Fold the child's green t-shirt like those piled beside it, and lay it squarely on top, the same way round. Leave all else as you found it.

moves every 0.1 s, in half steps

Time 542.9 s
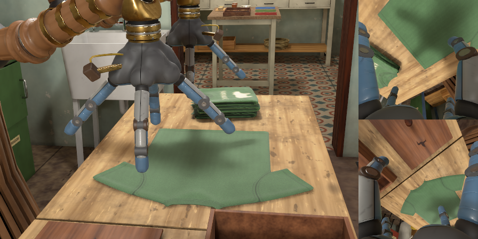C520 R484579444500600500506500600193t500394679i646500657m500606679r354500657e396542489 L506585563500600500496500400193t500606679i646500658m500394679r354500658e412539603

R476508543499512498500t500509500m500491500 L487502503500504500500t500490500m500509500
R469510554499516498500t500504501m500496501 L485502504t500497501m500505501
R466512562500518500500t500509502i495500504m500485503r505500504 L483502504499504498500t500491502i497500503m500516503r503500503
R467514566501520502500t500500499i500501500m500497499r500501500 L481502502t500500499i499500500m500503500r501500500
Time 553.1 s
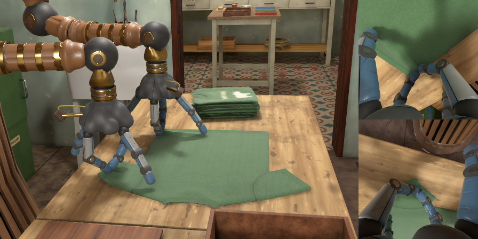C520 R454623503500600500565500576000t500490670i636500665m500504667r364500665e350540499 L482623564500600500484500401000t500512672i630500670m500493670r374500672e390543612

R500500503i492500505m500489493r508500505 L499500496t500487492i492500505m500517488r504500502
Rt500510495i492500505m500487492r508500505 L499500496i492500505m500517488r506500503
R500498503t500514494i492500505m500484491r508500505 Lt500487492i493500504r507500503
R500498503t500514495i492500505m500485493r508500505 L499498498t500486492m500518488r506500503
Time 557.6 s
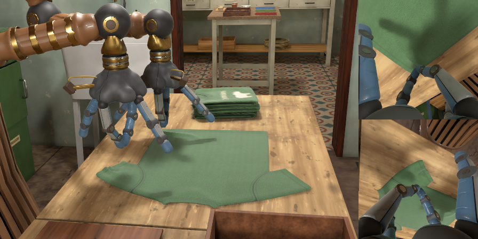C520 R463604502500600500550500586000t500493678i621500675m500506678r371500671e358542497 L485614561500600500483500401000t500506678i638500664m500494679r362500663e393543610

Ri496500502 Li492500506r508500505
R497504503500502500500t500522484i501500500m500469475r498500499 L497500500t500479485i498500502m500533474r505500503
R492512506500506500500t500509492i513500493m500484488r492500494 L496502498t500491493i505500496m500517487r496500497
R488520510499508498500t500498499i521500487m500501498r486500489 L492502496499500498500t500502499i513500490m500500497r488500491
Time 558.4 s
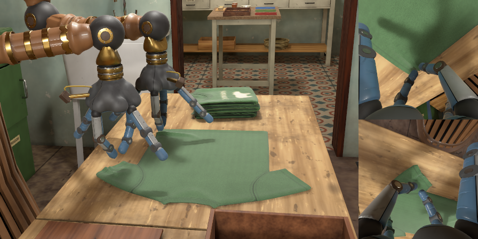C520 R459611505501600498559501581011t500484679i642500661m500515678r359500662e354541498 L484615560502600500483500401009t500515679i642500661m500486678r354500658e391543611

R486528511500516497500t500492500i503500497m500510500r496500496 L492508496t500509500m500490500
R489524509497516497500t500496500i503500497m500505500r498500498 L493508498500500497500t500504500i504500496m500495500
R492520506497516497500t500493500m500508500 L496508498499500496500t500507500i503500497m500492500r499500499
R495518504497512497500t500489500i503500497m500511500 L496510498t500510500m500489500
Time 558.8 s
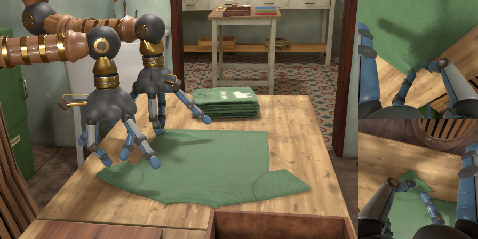C520 R457618506503600496570501572029t500476679i640500663m500524678r355500658e351540499 L482617559505600499484500401026t500523679i642500661m500477678r355500658e389543612

R497518503t500485501i503500497m500515501 L496510501t500515500m500485500
R498516501t500483500i503500497m500518501 L497510503t500517500i503500497m500482500
R498514501t500488500i504500497 L498510501t500513501m500485501
R497512500m500508500 L499510498t500508500i503500497
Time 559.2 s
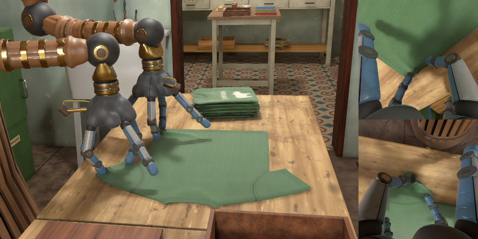C520 R457622507504600496571501570066t500456679i638500665m500542679r354500658e351540499 L482620559505600499483500401065t500543679i640500662m500458678r355500659e389543612

R497508500 L499510498t500503500i503500497
R494508499i505500496m500504501 L498510501i503500497m500499500
R496508501t500497501i505500496m500505501 L498508501i507500494
R496510501 L498504501
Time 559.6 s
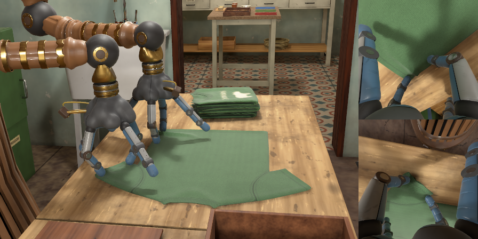C520 R456622507504600496571500570067t500457678i644500660m500543678r354500658e351540499 L482622559505600499483500401071t500546679i640500663m500455679r355500659e389543612

Rt500496502i502500498m500505502 L498504501i508500493
Ri502500498m500506502 Li503500497
Rt500495502
Ri503500497m501506503 Lm500499501
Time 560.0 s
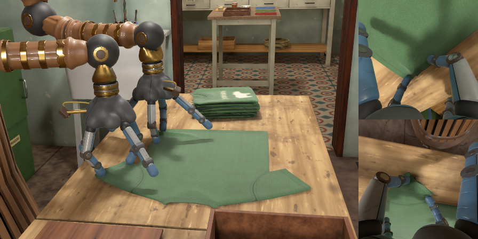C520 R457622507504600495571501571067t500457678i644500660m500544677r354500658e351540499 L482622559505600499483500401071t500546679i646500657m500455678r355500659e389543612

Rt500498501i502500498m500503502 Lm500501500
R498508501t500507498i500500499m500491498r503500502 L500504497t500491497i496500503m500513496r501500501
Rt500517494i497500502m500478491r507500506 L499504496t500481493i493500506m500526490r504500504
R500508503t500525489i495500504m500466484r508500506 L498504494t500475489i492500506m500535483r508500506
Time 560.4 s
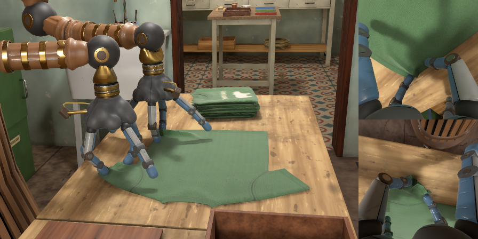C520 R457623507504600495571501571050t500464675i639500663m500534675r358500660e351541499 L482622559505600499483500401049t500536676i643500660m500467674r357500660e389543612

R500502503t500520491i495500504m500472486r508500506 L498500494t500480492i492500506m500526487r509500507
R498498504t500512496i496500503m500484493r508500506 L498498494t500487496i492500506m500515494r508500506
R498496504t500507499i497500502m500493499r508500505 L496498495t500493499i492500505m500506500r508500505
Rt500504501i497500502m500498503r508500505 L496500495t500496501i492500505m500503503r508500505
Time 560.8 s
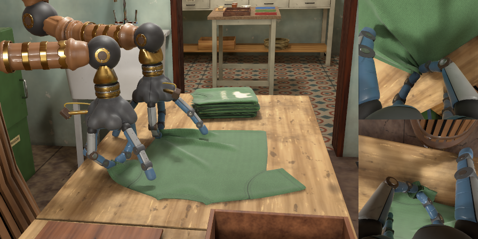C520 R457623507504600496571500571001t500486668i630500670m500507663r369500669e351541499 L482623557505600499484500401002t500515669i631500668m500493664r369500669e389543612

R500498503t500505501m500496502r508500505 L497500497t500496502i492500505m500502504r508500505
R503498503t500504503m500498504r508500505 L499500496t500498504i492500505m500498506r508500505
Rt500502502i497500502m500500503r504500502 L499498496t500500502i496500502m500496505r504500502
R501500502t500496503i507500495m500508506r492500495 L498500494t500505503i508500495m500490506r496500497
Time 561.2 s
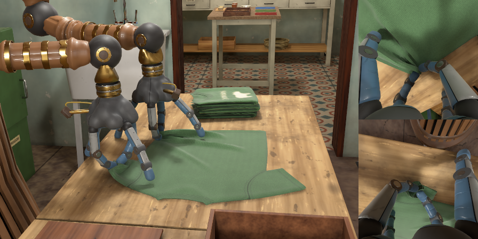C520 R458623508504600496571500571001t500487672i627500672m500508669r377500673e352541499 L482623556505600499483500401005t500515673i624500673m500491670r375500673e390543611

R501500504t500491505i514500489m500514509r482500488 L498500494t500508504i516500489m500486508r489500493
R501500504t500490505i515500488m500516509r481500487 L496500495t500508505i516500489m500486508r481500486
R503498503t500497503i510500492m500508506r487500490 L497500497t500503503i512500492m500492506r484500488
Rt500499502r493500494 L497502497i507500495m500494505
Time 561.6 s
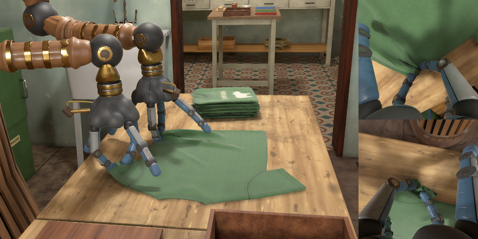C520 R458622509504600496571500570020t500480677i637500665m500520677r356500659e353541499 L482622555505600499483500401020t500520677i643500660m500481677r357500660e390543611

R500502503i505500496m500503503 Li505500496
R500502503t500497502i505500496m501504503 L497506500t500503502m500494504
Ri505500496m501505503
Ri505500496m501506503 Lm501494504
